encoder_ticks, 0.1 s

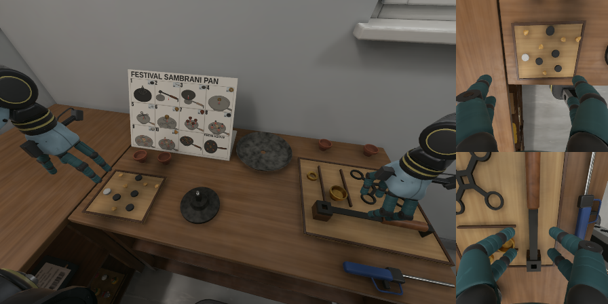R joints 77 69 -72 112 89 -98 -138, 436 -303 111, -1 0 -100, -100 1 1, 48, tips 19 -32 131, 19 32 131, -19 32 131, -19 -32 131. L joints -23 76 46 116 87 -115 107, 343 454 166, 0 0 -100, 0 -100 0, 112, tips 19 66 131, 19 -66 131, -19 -66 131, -19 66 131. Torso joints 581. Base. Head 12 45. Camera 132 17 524, 69 15 -71, 21 -98 0
2929,2836,1233,3318,3056,935,482,48,19,-32,131,19,32,131,-19,32,131,-19,-32,131,1781,2911,2574,3364,3041,736,3264,112,19,66,131,19,-66,131,-19,-66,131,-19,66,131,581,0,0,2048,2185,2559

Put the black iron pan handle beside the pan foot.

2915,2842,1227,3323,3043,955,472,48,19,-32,131,19,32,131,-19,33,131,-19,-32,131,1781,2910,2574,3365,3041,736,3263,112,19,66,131,19,-66,131,-19,-66,131,-19,66,131,581,0,0,2048,2185,2559
